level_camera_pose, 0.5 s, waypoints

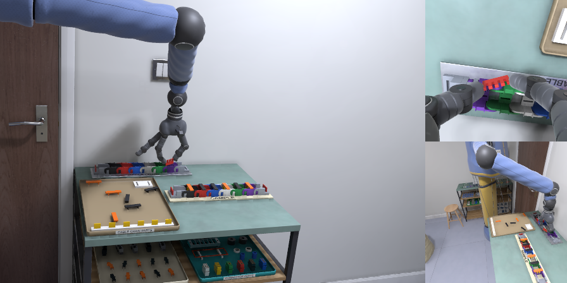R -118 628 1816, -6 99 16, -92 0 -39, 80, tips 0 -27 176, 15 26 179, -15 126 156. Base. Camera 717, 3 29 96, 100 -10 0
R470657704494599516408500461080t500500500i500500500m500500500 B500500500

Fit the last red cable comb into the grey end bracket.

R481657717482598510463503407065t500511497i500485496m500502498
